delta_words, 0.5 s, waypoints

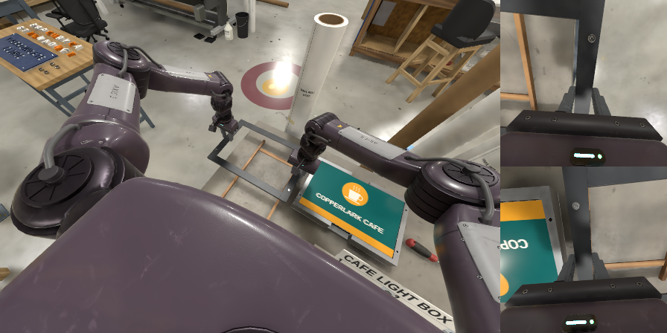R 207 647 335, 0 100 0, -85 0 53, 32. L -111 647 536, 0 100 0, -85 0 53, 32. Base. Head 32 60. Camera 1607, 0 87 49, 100 0 0

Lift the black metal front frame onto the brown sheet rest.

R left 3 down 39 away 1 tipaway 0 close 32 L right 1 down 39 away 4 tipaway 0 close 32 B500500500 E499500
